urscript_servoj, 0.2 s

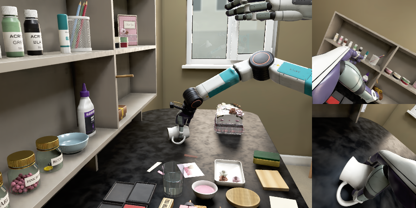R joints -54 141 33 72 -96 58 -68, 695 -430 37, 14 10 -99, 30 -95 -5, 69, tips 15 3 122, 21 86 123, 4 90 123, -13 84 120, -28 84 106. L joints 118 46 -43 131 53 -98 129, 462 108 546, 70 -67 -25, -72 -65 -26, 93, tips 15 10 122, 21 -103 119, 4 -105 123, -13 -106 119, -28 -101 98. Torso joints 229. Camera 533 782 482, 21 -95 -24, -98 -22 -2
servoj([-0.9447, 2.4610, 0.5845, 1.2626, -1.6795, 1.0095, -1.1883]) # right
rq_move(65) # right
set_thumb([0.015, 0.003, 0.122]) # right
set_index([0.021, 0.086, 0.123]) # right
set_middle([0.004, 0.090, 0.123]) # right
set_ring([-0.013, 0.084, 0.120]) # right
set_little([-0.028, 0.084, 0.106]) # right
servoj([2.0649, 0.8067, -0.7433, 2.2874, 0.9316, -1.7108, 2.2456]) # left
rq_move(0) # left
set_thumb([0.015, 0.010, 0.122]) # left
set_index([0.021, -0.103, 0.119]) # left
set_middle([0.004, -0.105, 0.123]) # left
set_ring([-0.013, -0.106, 0.119]) # left
set_little([-0.028, -0.101, 0.098]) # left
set_torso([0.229])

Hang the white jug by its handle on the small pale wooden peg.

servoj([-0.9490, 2.4628, 0.5865, 1.2554, -1.6741, 1.0101, -1.1962]) # right
rq_move(117) # right
set_thumb([0.016, 0.028, 0.120]) # right
set_index([0.020, 0.076, 0.123]) # right
set_middle([0.004, 0.082, 0.123]) # right
set_ring([-0.013, 0.081, 0.120]) # right
set_little([-0.027, 0.083, 0.106]) # right
